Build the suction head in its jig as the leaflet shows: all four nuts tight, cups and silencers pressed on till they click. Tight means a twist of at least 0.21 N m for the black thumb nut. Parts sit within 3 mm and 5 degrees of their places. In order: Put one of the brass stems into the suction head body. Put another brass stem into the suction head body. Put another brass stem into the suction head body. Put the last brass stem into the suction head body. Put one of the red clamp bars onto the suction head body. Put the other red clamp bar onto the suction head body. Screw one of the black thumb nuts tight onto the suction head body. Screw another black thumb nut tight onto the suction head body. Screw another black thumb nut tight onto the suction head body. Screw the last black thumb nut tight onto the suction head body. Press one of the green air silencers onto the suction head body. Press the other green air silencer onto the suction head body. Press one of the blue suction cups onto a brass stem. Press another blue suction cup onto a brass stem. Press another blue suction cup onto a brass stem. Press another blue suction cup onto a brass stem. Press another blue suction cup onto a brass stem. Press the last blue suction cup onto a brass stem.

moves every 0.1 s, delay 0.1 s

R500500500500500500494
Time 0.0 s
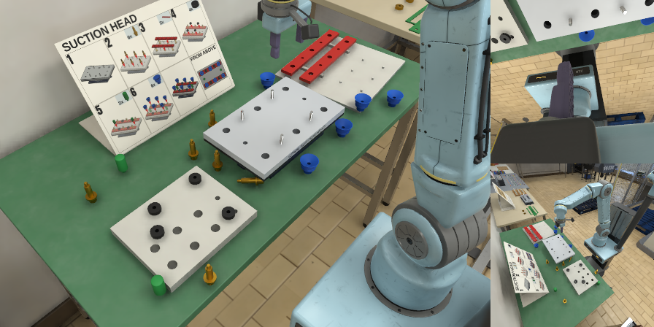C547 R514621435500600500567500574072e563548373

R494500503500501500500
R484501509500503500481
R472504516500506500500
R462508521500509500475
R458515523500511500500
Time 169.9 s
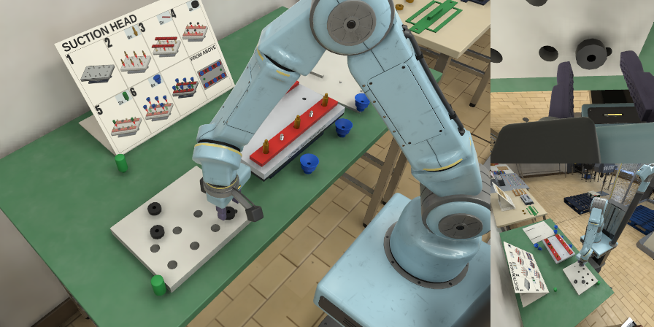C547 R487683378500600500553500585043e532563374

R500500500500500500500
R500500500500500500497
R500504501
R501508502500499501495
R501509502
R501508502500500500462
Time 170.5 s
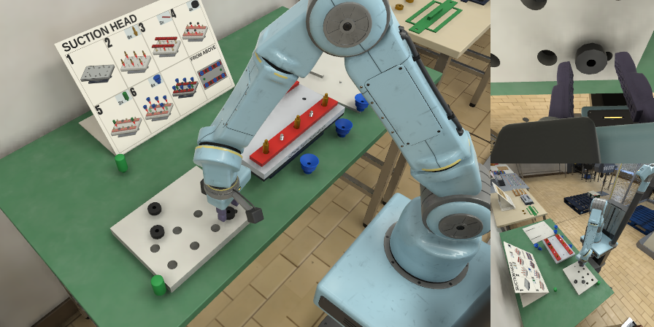C547 R487685378500600500552500585038e531564375

hold
hold
hold
hold
hold
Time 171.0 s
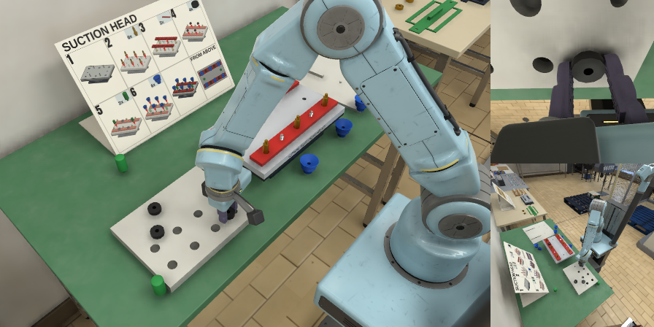C547 R488687379500600500552500585029e530565375

R500499500500499500500
R500489500e509494502
R500477500500496500500e517488502
R500468500500485500500e523484503
R500465500500473500500e526484505
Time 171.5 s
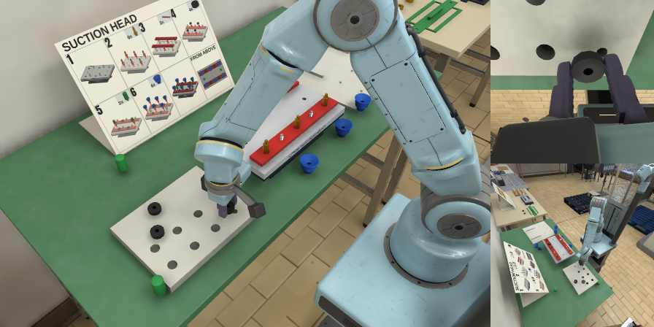C547 R488680379500600500547500588029e534563376

R500464501500468500500e527485506
R501464501500467500500e525486505
R503468504500467500500e524488506
R506473508500467500500
R510480513500467500500
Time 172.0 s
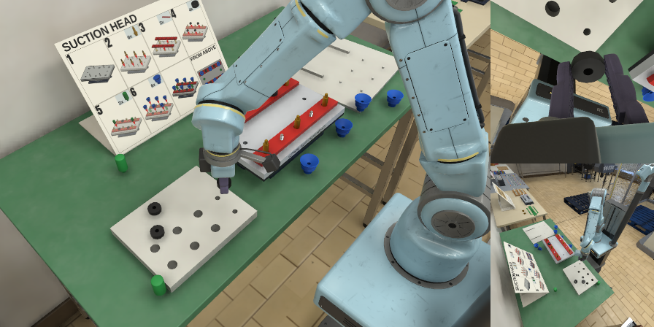C547 R489662380499600500488500599029e547555379

R514485518500467500500
R518492524500466500500
R520497527500466500500
R521500528500467500500
R522500530501467499500
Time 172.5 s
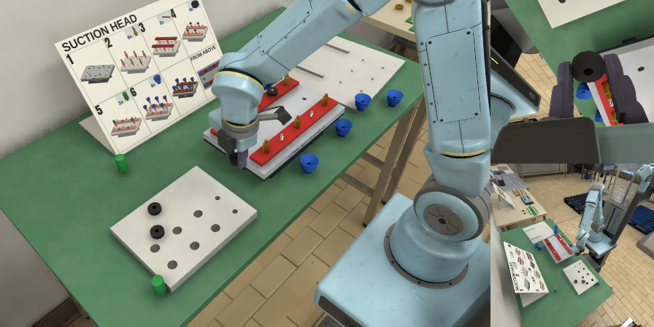C547 R497656392500600499431500573029e558551384

R522500530501467500500
R523500530500466500500
R522501530500467500500
R522502530500467499500
R522504530500467499500
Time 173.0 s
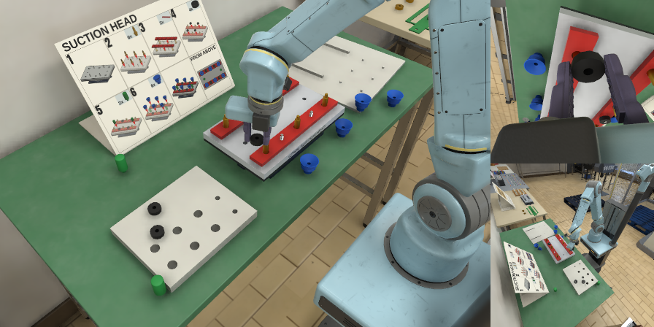C547 R508656407500600500403500525029e567550390

R521506529500467500500
R521509529500466500500
R521511527500467500500
R517514523500473500500
R512515517500480499500
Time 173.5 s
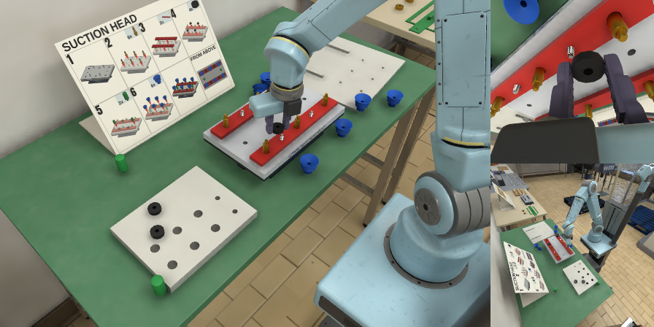C547 R521661424500600500409500458029e574552399

R506510509500489499500
R502503502500497500500
hold
R500500500
R500500500500500500500
R500500500
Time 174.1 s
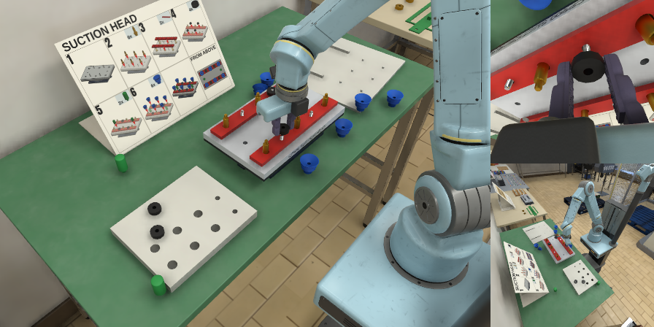C547 R523664427500600500416500446029e575554404

R499502500
R499506500
R499508500500500501500
R500508501
R500507501
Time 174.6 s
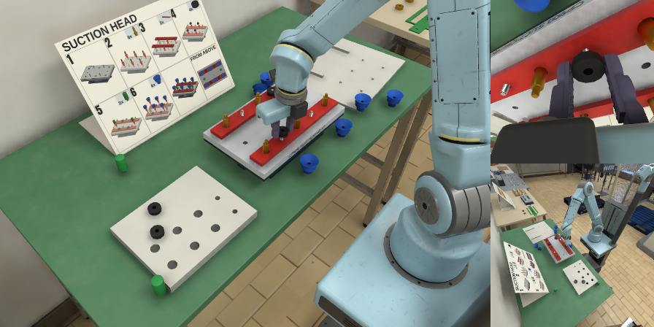C547 R523667427500600500416500446029e574555406

R499507500
R500506500
hold
R500502500500507500500
R501502498500519500500
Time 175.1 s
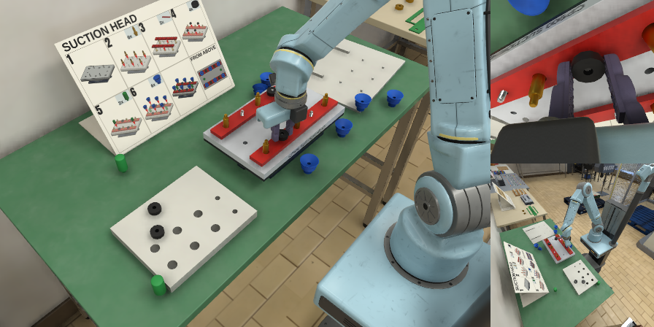C547 R523669427499600500415499447029e573556408

R501502496500533500500
R501501495500545500500
R500501494500553500500
R498501493500556500500
R497501494500556500500
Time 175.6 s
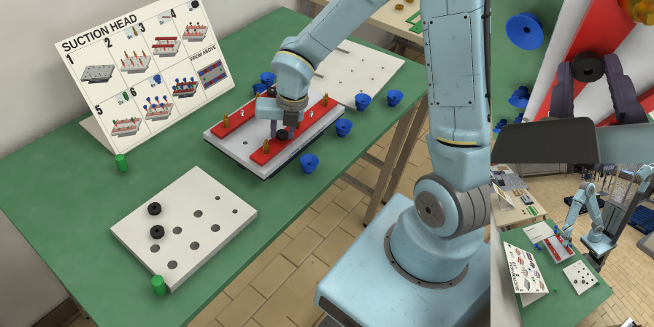C547 R523669425499600500400499509029e570554402

R495501494500555501500
R494501495500555501500
R493501496500556500500
R492500498500556500500
R492500499500555501500
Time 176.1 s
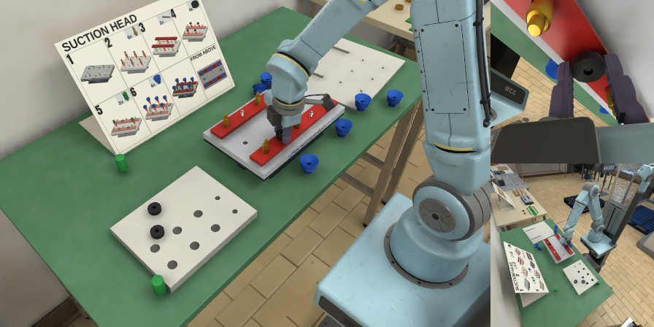C547 R521669422500600500459500591029e563553395

R492500501500555501500
R492500502500556500500
R493500503500556500500
R493500505500555501500
R495500506500555501500
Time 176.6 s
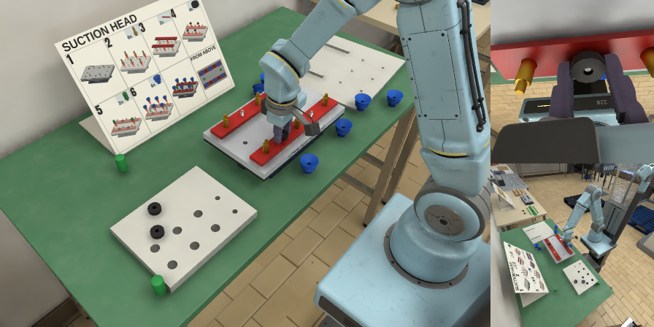C547 R518669423500600500566500575029e557554390

R496501506499555500500
R497501507499556500500
R498501507500556501500
R500501507500555501500
R501501506500555500500
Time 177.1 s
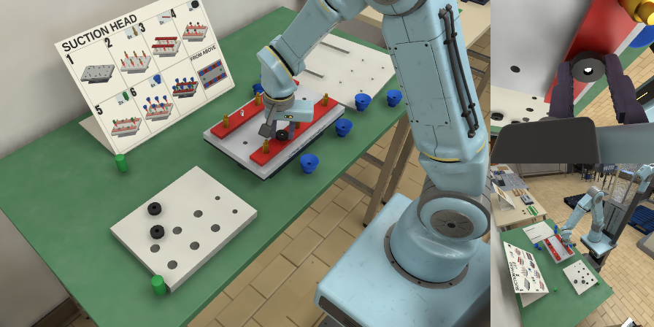C547 R516669426500600500598500481029e550555385

R503501505500555500500
R504501504499554501500
R505501503499555500500
R505501502499555500500
R506501500499556500500
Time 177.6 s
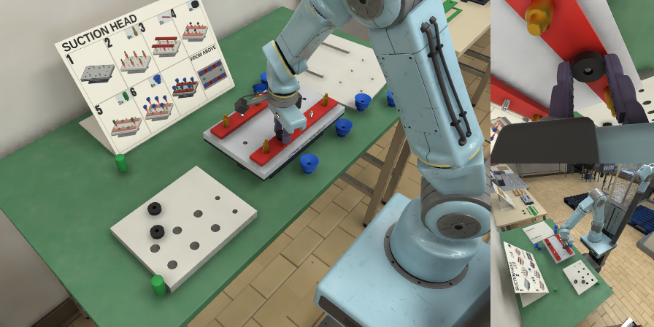C547 R519669429500600500533500406029e544557381

R506501499499556500500
R505501497499556500500
R505501496499554500500e480509482
R504502495498555500500e479511481
R503502493498556500500
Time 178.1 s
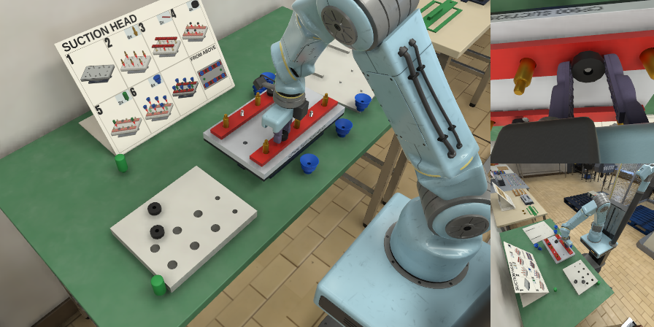C547 R522669428500600501435500424029e536560372

R501502493499550500500
R500502494499539500500
R499502496499525500500
R498502497499512500500
hold
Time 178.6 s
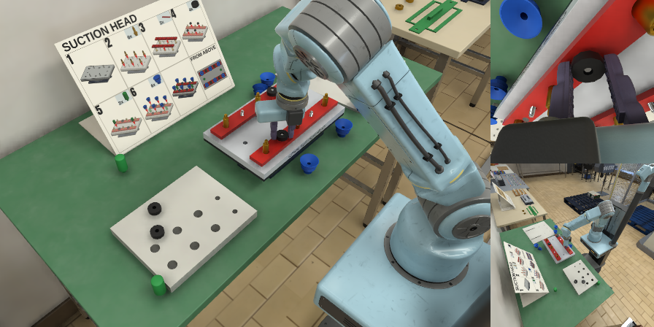C547 R524669426500600500401500486029e527566363

hold
R499502499499499500514
R501502500500497500510
R503501502500486501500
R504500505500473501500
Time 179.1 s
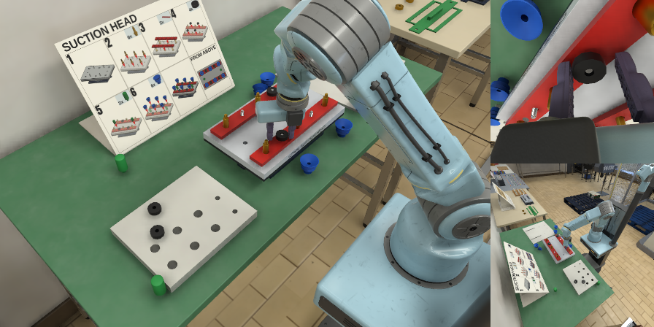C547 R524670426500600501401500483039e527567363

R501499508500460500500
R496500508500450500500
R494500507500446500500
R493499506500445500500
R492499503501445501500
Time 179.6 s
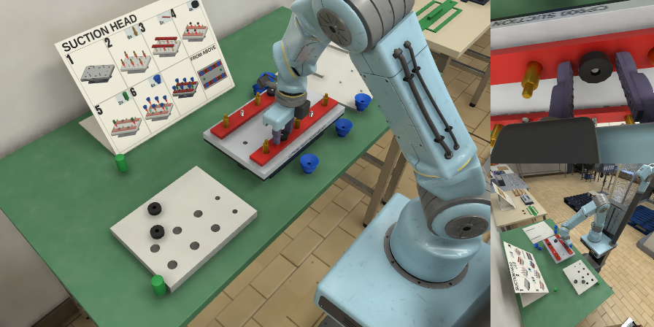C547 R523670430500600500448500415039e535561373

R491500502501445501500
R491500500500445500500
R490500499500445500500
R492499497500446500500
R492499495500445500500
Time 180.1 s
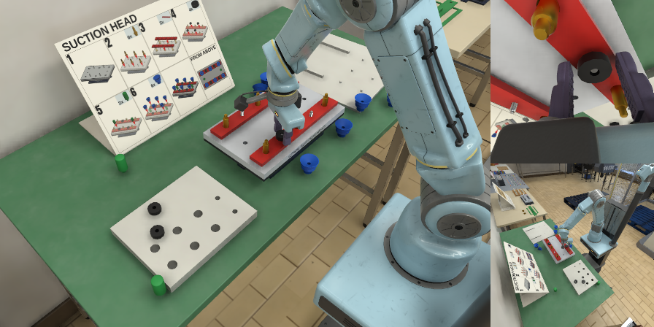C547 R518670430500600500548500412039e542558381

R493500493501446500500
R495500492501446501500
R497500491500446500500
R499500491500446500500
R501500490500445500500
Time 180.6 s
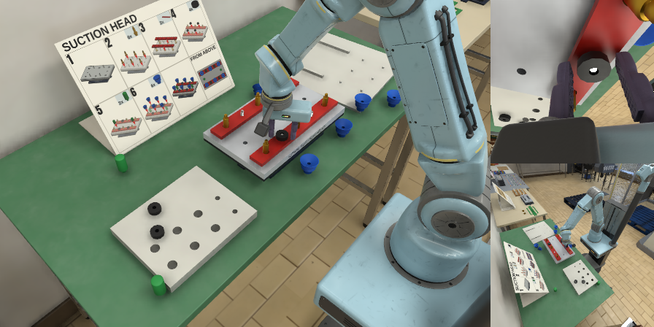C547 R515670426500600500600500497039e549556385

R503500491500445500500
R504500492501445500500
R506500493501445500500
R508500494500446500500
R508500496500446500500
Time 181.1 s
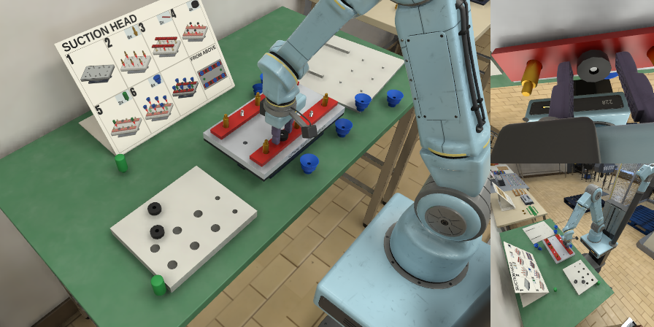C547 R517669421500600500553500585039e556554389

R509500498500445500500
R509500500500446500500
R509500502500446500500
R509500503500445500500
R508500505500445500500
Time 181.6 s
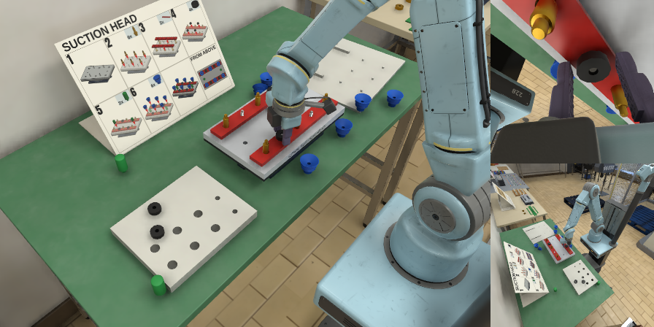C547 R522669421500600500454500589039e563553394

R506500507500445500500
R505500508500445500500
R503500509500446500500
R501500510500445500500
R499500509500447500496
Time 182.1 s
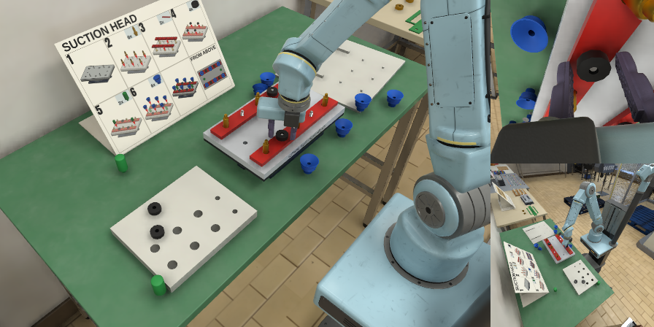C547 R524669425500600500400500504039e570554401

R497500506500456500500
R495500504500467500500
R496501501500482500500
hold
R500500500500499500500
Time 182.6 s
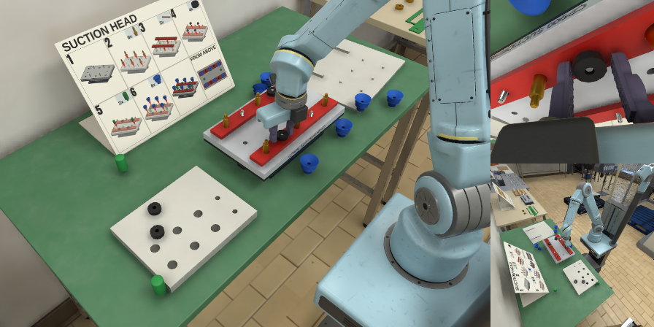C547 R523670427500600500416500446035e573556408

hold
hold
hold
R500500500500501500465
hold
hold
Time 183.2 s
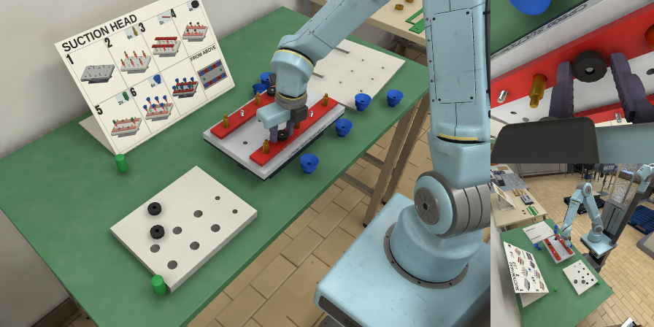C547 R523670428500600500416500446031e573556408

hold
R501500501
hold
R501500500500506500500
R502500498500519500500
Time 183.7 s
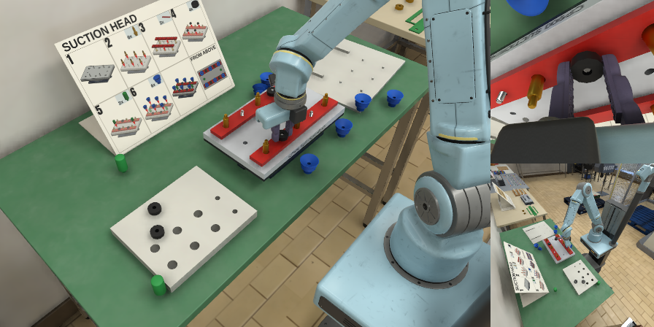C547 R523670427499600500416500446027e573556408

R502500497500533500500
R502500495500546500500
R501500494500553500500
R500500493500556500500
R498500494500555501500
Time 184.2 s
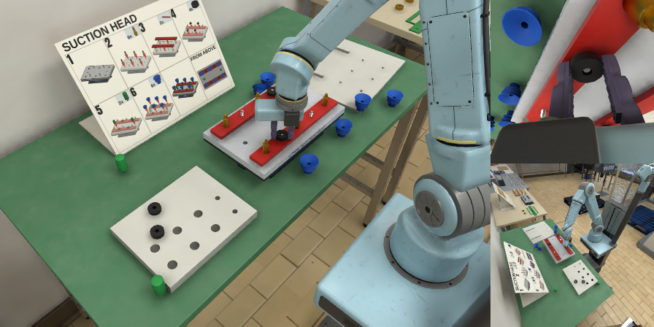C547 R523670425500600500400500510027e569554402

R497500494500554501500
R495500495500555501500
R494500496500556501500
R494500497500555501500
R493500499500555501500
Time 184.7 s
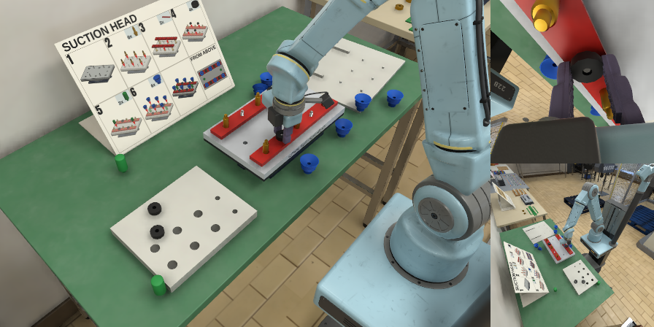C547 R522670423500600500449500586027e563553395

R493500500500555500500
R493500502500555500500
R493500503500555501500
R494500504500555500500
R495500505499555500500
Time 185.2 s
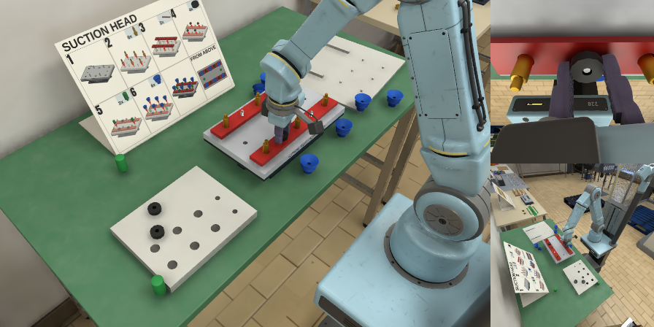C547 R518670423500600500558500581027e556554390

R496500506500555501500
R498500507500555500500
R499500507499554500500
R501500507499555500500
R502501507500554500500
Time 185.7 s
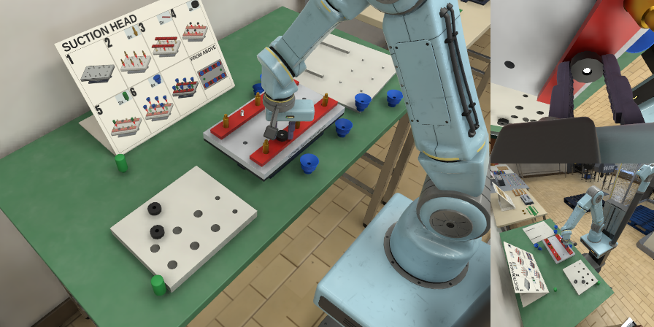C547 R517670426500600500600500490027e550555386

R504501507500554500500
R505501506500555500500
R506501505499555500500
R507501503499555500500
R507501502499555500500
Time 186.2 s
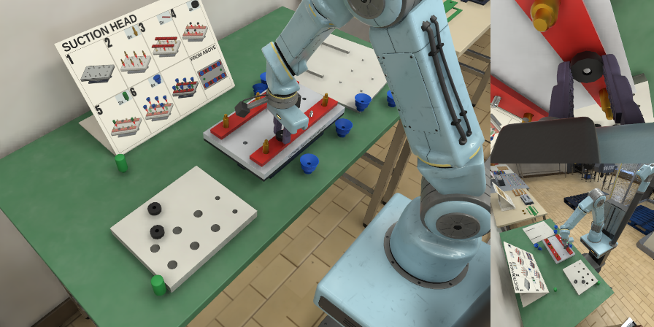C547 R518670428500600500552500414027e544557381

R508501501499555499500
R508501499499555499500
R507501498499555499500
R507501496499555499500
R506501495499555499500
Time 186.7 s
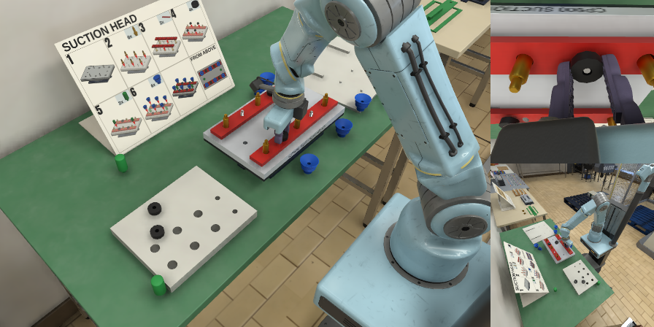C547 R522670429499600500452500412027e536560373

R505501495499550500500
R503501495499539500500
R503501497499526500500
R502501498499511500500
hold
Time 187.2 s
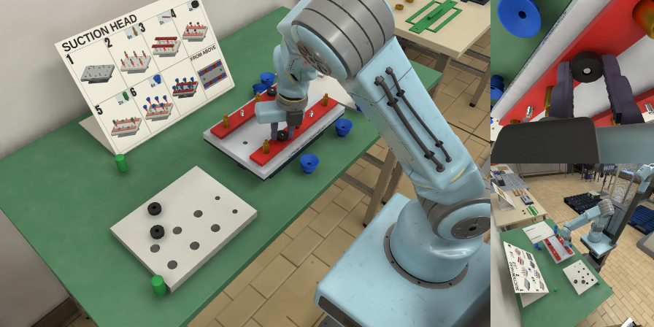C547 R523670426499600501401499485027e528566364

hold
R502501500499499500514
R501501500499499500511
hold
hold
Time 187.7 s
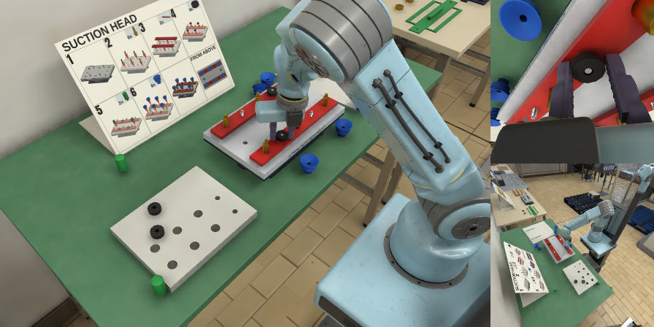C547 R524670426499600501401499487036e528566364

R500500500499498500500
R502500502500487500500
R504500505500474500500
R502500506500460500500
R497500507501450501500
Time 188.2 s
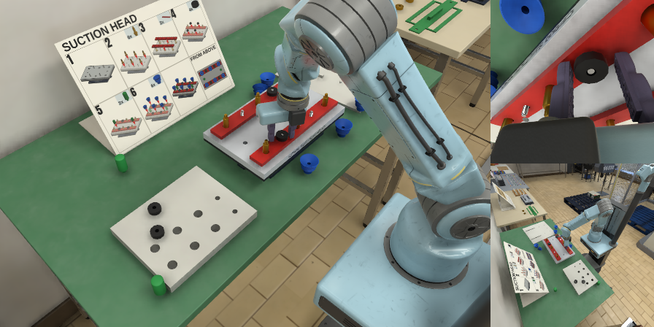C547 R525670427500600500405500467038e530564367

R494499507501446501500
R493499506500446500500
R491500504500445500500
R491500502500446500500
R491499500501446500500
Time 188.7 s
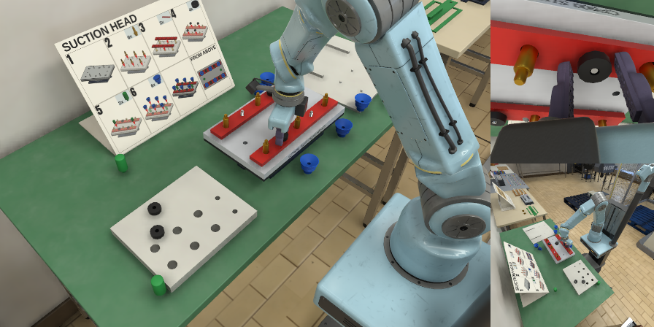C547 R521670430500600499477499403038e539559377

R491499499501446501500
R491500496500445501500
R492500495500445500500
R493500493500445500500
R495500492500446500500
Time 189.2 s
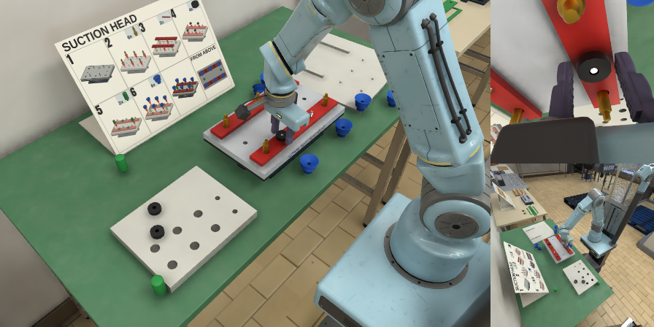C547 R517670429500600500572500431038e545557383

R498500492501445500500
R499500491501445500500
R501500490500445500500
R502500491500446500500
R504499492500446500500
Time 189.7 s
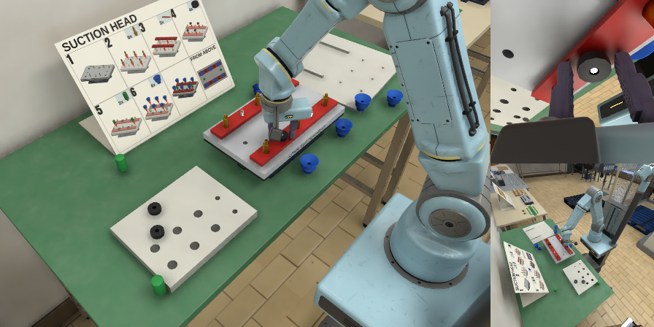C547 R515670424500600500596500528038e551555387

R506500493500445500500
R508500495501445500500
R508500496501446500500
R509500497500445500500
R510500500500445500500
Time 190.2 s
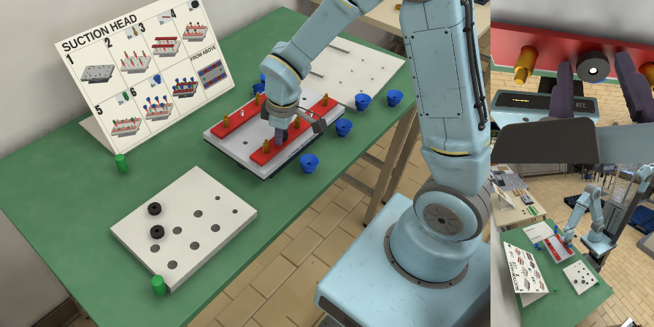C547 R518670421500600501525499597038e559553391

R509500502500446500500
R508500503500445500500
R508500505500445500500
R507500507500445500500
R505500508500445500500
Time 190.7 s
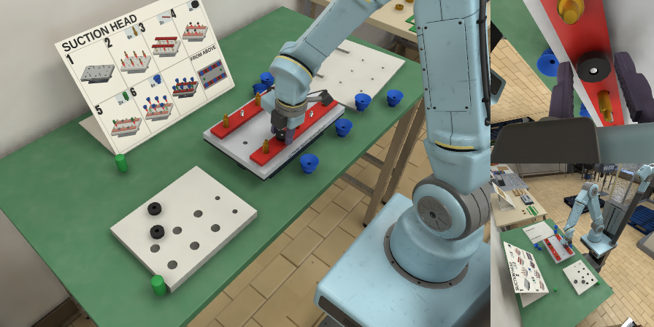C547 R523670422500600500429500570038e566553397

R503500509500445500500
R501500510500445500500
R499500509500447500497
R497501506500456500507
R495500504500467500500
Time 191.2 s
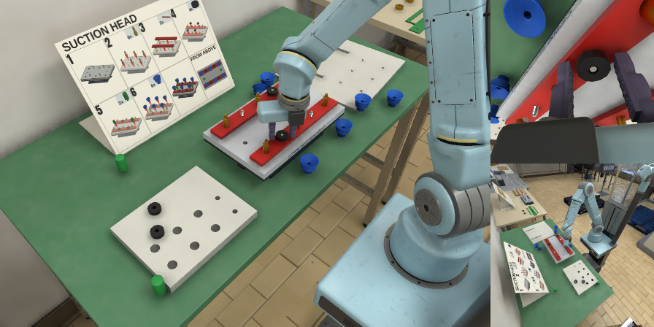C547 R524670426499600500401499484037e572555405

R496500501500483500500
R499500500500495500500
R500500500
hold
hold
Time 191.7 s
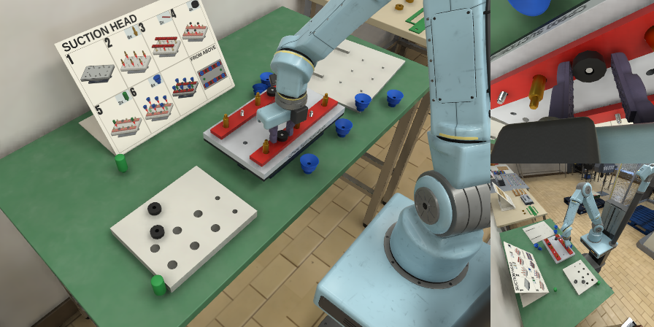C547 R523670427499600500416499446035e573557408

hold
R500500500500500500465
hold
hold
hold
